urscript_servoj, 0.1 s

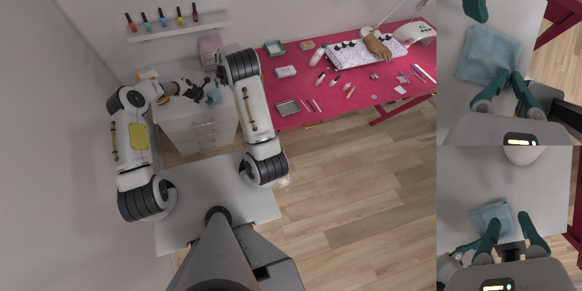R joints -6 53 -12 76 14 42 -10, 598 -196 72, 17 0 -98, 0 -100 0, 30. L joints 3 70 37 74 8 31 -81, 535 -117 34, 4 -64 -77, -99 -12 4, 2. Torso joints 606. Camera -2 -15 722, 35 -10 -93, -26 -96 0
servoj([-0.0985, 0.9326, -0.2012, 1.3226, 0.2381, 0.7302, -0.1686]) # right
rq_move(150) # right
servoj([0.0545, 1.2241, 0.6476, 1.2941, 0.1429, 0.5343, -1.4113]) # left
rq_move(249) # left
set_torso([0.606])

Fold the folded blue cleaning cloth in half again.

servoj([0.0587, 1.2270, 0.6516, 1.3055, 0.1439, 0.5162, -1.4168]) # left
rq_move(255) # left
